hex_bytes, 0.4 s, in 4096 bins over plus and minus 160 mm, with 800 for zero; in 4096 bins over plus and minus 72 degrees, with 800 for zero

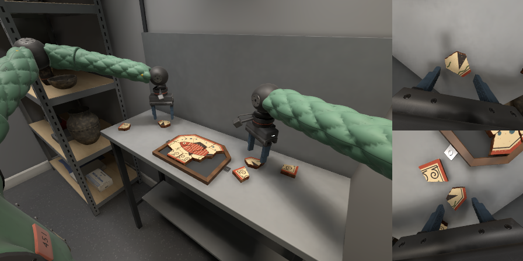R 209 415 533, 0 100 0, -34 0 94, 65. L -177 426 862, 0 100 0, -100 0 4, 78. Base. Camera 1286, -1 51 86, 100 2 0

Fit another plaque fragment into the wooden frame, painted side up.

7EF7F48168028027E76847FF8058008008008004A6800800800
